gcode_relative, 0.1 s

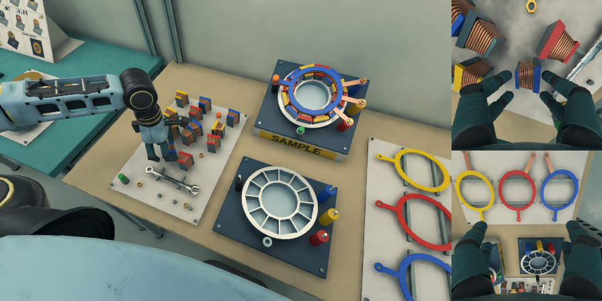R 413 -340 1131, 0 0 -100, -100 0 0, 112, tips 19 -66 131, 19 66 131, -19 66 131, -19 -66 131. L 371 326 929, 0 0 -100, -89 -45 0, 42, tips 19 29 131, 19 -29 131, -19 -29 131, -19 29 131. Base. Camera 118 27 1445, 51 21 -83, 38 -93 0

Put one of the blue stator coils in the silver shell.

T2 G91 G1 X0.0 Y0.0 Z0.0 A0.0 B0.0 C0.0 S36.8
T2 M100 (thumb) 0.0 -4.4 0.0
T2 M100 (index) 0.0 5.3 0.0
T2 M100 (middle) 0.0 4.7 0.0
T2 M100 (ring) 0.0 -6.3 0.0
